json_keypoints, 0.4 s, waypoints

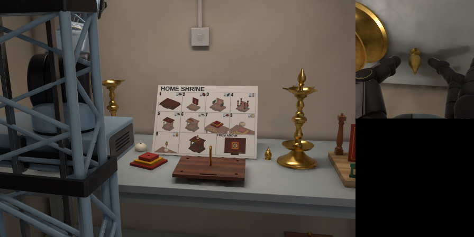R 798 369 59, 0 0 -100, -10 99 0, 57, tips 0 -42 176, 30 123 159, 0 39 178, -30 123 159. Camera -702 -481 521, 93 26 -25, 26 -96 -2
{"arm": {"points": [797.5, 369.0, 179.5, 801.5, 330.3, 59.6, 793.7, 407.2, 59.4], "thumb": [0.0, -42.0, 175.7], "index": [30.3, 122.9, 158.7], "middle": [0.0, 38.6, 178.1], "ring": [-30.3, 122.6, 158.9]}}

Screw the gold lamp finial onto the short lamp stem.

{"arm": {"points": [797.7, 369.2, 180.2, 801.0, 337.2, 60.2, 794.5, 400.7, 60.1], "thumb": [0.0, -35.0, 175.8], "index": [30.3, 125.2, 156.4], "middle": [0.0, 30.9, 178.1], "ring": [-30.3, 125.0, 156.7]}}
